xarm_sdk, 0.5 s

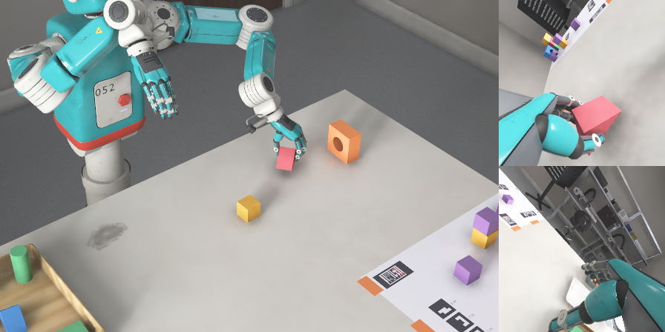R 417 -80 349, 14 2 -99, 98 -14 13, 63, tips 10 -8 81, 14 69 82, 3 70 83, -8 70 80, -19 69 68. L 350 270 37, 0 -1 -100, -85 -52 0, 30, tips 11 -11 82, 14 -51 83, 3 -50 83, -9 -49 81, -18 -46 72. Camera 1430 -701 1143, -61 49 -62, 62 79 1
right.set_servo_cartesian([416.8, -80.4, 349.5, 172.3, -2.0, 82.4])
right.set_gripper_position(850)
right.move_thumb(9.8, -7.6, 81.3)
right.move_index(13.9, 69.4, 82.1)
right.move_middle(2.6, 69.7, 82.7)
right.move_ring(-8.3, 70.1, 80.3)
right.move_little(-18.6, 68.6, 67.6)
left.set_servo_cartesian([350.4, 269.6, 36.9, 179.7, -0.3, -58.6])
left.set_gripper_position(400)
left.move_thumb(11.4, -10.6, 82.2)
left.move_index(13.6, -50.7, 82.9)
left.move_middle(2.5, -50.0, 82.9)
left.move_ring(-8.6, -49.2, 80.6)
left.move_little(-18.0, -45.7, 72.5)

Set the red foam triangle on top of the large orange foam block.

right.set_servo_cartesian([417.1, -80.4, 349.4, 172.3, -2.0, 82.4])
left.set_servo_cartesian([374.8, 348.9, 92.4, 179.8, 0.0, -28.8])
left.set_gripper_position(203)
left.move_thumb(10.8, -33.3, 75.7)
left.move_index(13.5, -38.2, 80.0)
left.move_middle(3.2, -41.6, 80.9)
left.move_ring(-8.4, -45.1, 79.8)
left.move_little(-17.9, -44.7, 72.4)
